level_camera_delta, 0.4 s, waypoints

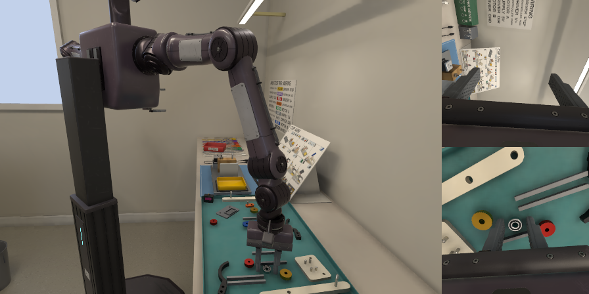R 130 471 540, 0 100 0, -98 0 17, 34. L -334 108 1445, 100 0 4, 0 -100 0, 110. Base. Camera 1349, 0 26 97, 100 -2 0

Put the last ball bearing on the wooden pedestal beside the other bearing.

R500500500500500500486 L500500500500500500500 B500500500
